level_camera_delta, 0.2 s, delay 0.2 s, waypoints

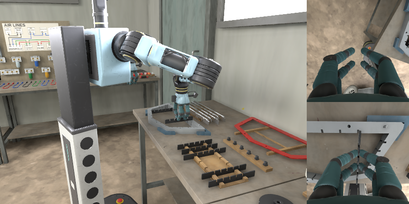R 137 407 1055, 0 100 0, 33 0 -95, 0, tips 19 -5 131, 19 9 131, -19 7 131, -19 -7 130. L -157 303 1483, 0 100 0, 62 0 -78, 13, tips 19 14 131, 19 -14 131, -19 -14 131, -19 15 131. Base. Camera 467, -1 29 96, 100 2 0

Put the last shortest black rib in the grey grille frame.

R500510502498496495500t500522487i500467478m500470480r500529481 L500500500500500500499t500500500i500500500m500500500r500500500 B500500499
